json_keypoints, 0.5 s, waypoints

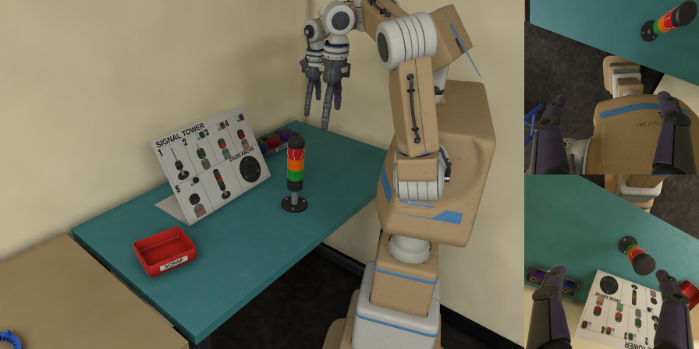R 376 -165 354, 0 0 -100, 0 100 0, 126, tips 0 -74 146, 0 74 147. L 255 126 446, 0 0 -100, 0 -100 0, 126, tips 0 75 146, 0 -74 147. Base. Camera 59 1132 871, 31 -80 -51, -94 -35 -1
{"right": {"points": [375.7, -164.7, 474.1, 375.6, -237.7, 354.0, 375.5, -91.6, 354.1], "thumb": [0.0, -74.4, 146.1], "index": [0.0, 73.6, 146.7]}, "left": {"points": [255.4, 126.3, 566.3, 255.0, 53.4, 446.2, 255.2, 199.5, 446.5], "thumb": [0.0, 74.6, 146.0], "index": [0.0, -74.0, 146.5]}, "base": [0.0, 0.0, 0.000]}

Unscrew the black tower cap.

{"right": {"points": [376.1, -163.2, 474.5, 375.7, -236.2, 354.5, 375.7, -90.1, 354.5]}, "left": {"points": [255.6, 127.8, 566.4, 255.1, 55.0, 446.3, 255.2, 201.1, 446.6]}, "base": [56.8, 27.9, 0.018]}
